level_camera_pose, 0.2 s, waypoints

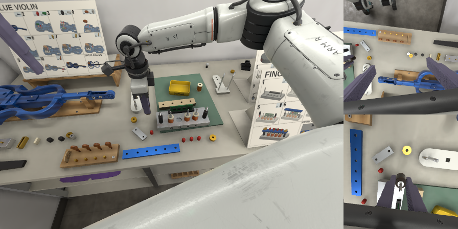R -102 415 348, 1 100 -1, -13 1 99, 25. L -357 165 227, 0 100 0, -93 0 -37, 128. Base. Head -22 53. Camera 511, 0 80 60, 100 0 0
R475604337501600499487501599025 L411541307500600500407500463128 B500500500 E500500

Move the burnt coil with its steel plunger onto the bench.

R474615337500600500487500599019
